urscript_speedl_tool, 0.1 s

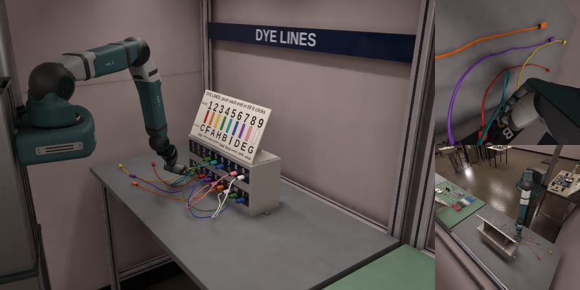R -123 677 1552, 82 53 24, -54 55 64, 1, tips 18 36 124, 16 58 125, 7 45 63. Base. Camera 737, 0 34 94, 100 1 0

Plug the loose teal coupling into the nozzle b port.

speedl(in_tool([-0.018, -0.002, 0.020, -0.05, -0.03, -0.26]), a=5)
rq_move(253)
set_thumb([0.000, 0.000, 0.000])
set_index([0.000, 0.000, 0.000])
set_middle([0.000, 0.000, 0.000])
set_base([0.000, 0.000, 0.00])
